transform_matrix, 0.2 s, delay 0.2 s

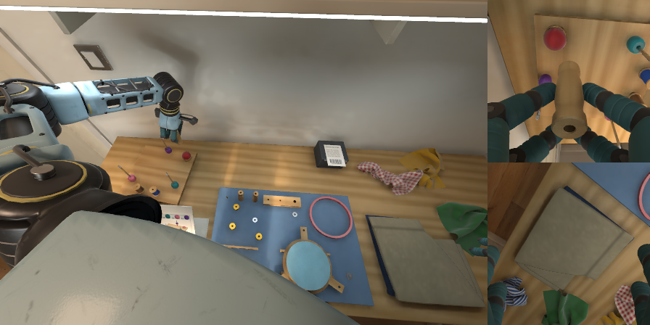R 378 -440 333, 0 0 -100, 50 87 1, 112, tips 19 -66 131, 19 66 131, -19 66 131, -19 -66 131. L 397 504 211, -10 24 -97, -92 -39 0, 17, tips 18 17 131, 19 -16 131, -19 -7 131, -19 6 131. Base. Head 29 57. Camera 114 33 759, 47 26 -84, 48 -88 0
right matrix: -0.868 0.497 0.004 0.378 0.497 0.868 0.004 -0.440 -0.002 0.005 -1.000 0.333; gripper: 0.112; thumb: 0.019 -0.066 0.131; index: 0.019 0.066 0.131; middle: -0.019 0.066 0.131; ring: -0.019 -0.066 0.131
left matrix: 0.372 -0.922 -0.104 0.397 -0.891 -0.387 0.237 0.504 -0.259 0.005 -0.966 0.211; gripper: 0.017; thumb: 0.018 0.017 0.131; index: 0.019 -0.016 0.131; middle: -0.019 -0.007 0.131; ring: -0.019 0.006 0.131
base: 0.000 0.000 0.000
head: 0.500 1.000

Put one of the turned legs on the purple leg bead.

right matrix: -0.868 0.497 0.005 0.378 0.497 0.868 0.004 -0.440 -0.002 0.006 -1.000 0.333
left matrix: 0.349 -0.933 -0.090 0.399 -0.900 -0.360 0.243 0.585 -0.260 -0.004 -0.966 0.221; gripper: 0.003; thumb: 0.018 0.013 0.129; index: 0.019 -0.011 0.129; middle: -0.019 -0.002 0.128; ring: -0.019 0.002 0.128
head: 0.499 0.998
